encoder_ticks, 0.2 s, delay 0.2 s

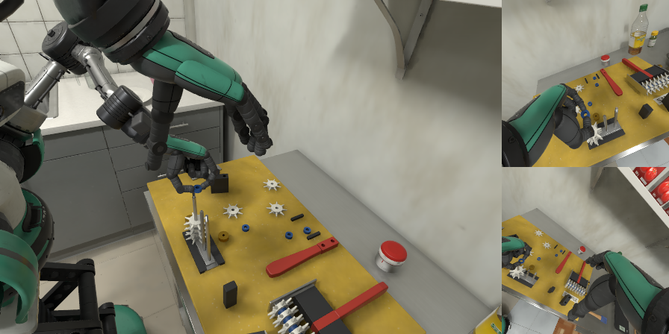R joints 17 130 37 92 -55 89 -155, 394 -302 435, 0 0 -100, 100 0 0, 96, tips 15 -12 123, 21 106 124, 4 106 125, -13 107 122, -28 104 102. L joints 141 17 -101 108 89 -62 105, 436 -132 215, 1 -38 -93, -100 0 -1, 6, tips 18 -32 106, 18 -60 108, 6 -45 63, -10 -43 56, -22 -42 51. Torso joints 215. Base. Camera 299 -564 613, 42 69 -59, 87 -49 6
2244,3531,2464,3099,1417,3063,282,96,15,-12,123,21,106,124,4,106,125,-13,107,122,-28,104,102,3652,2240,902,3275,3055,1341,3239,6,18,-32,106,18,-60,108,6,-45,63,-10,-43,56,-22,-42,51,215,0,0,2048

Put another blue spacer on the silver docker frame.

2245,3531,2464,3099,1417,3063,282,96,15,-12,123,21,106,124,4,106,125,-13,107,122,-28,104,102,3657,2258,908,3304,3063,1333,3245,0,18,-34,105,19,-55,106,6,-45,64,-11,-43,56,-21,-42,51,215,0,0,2048
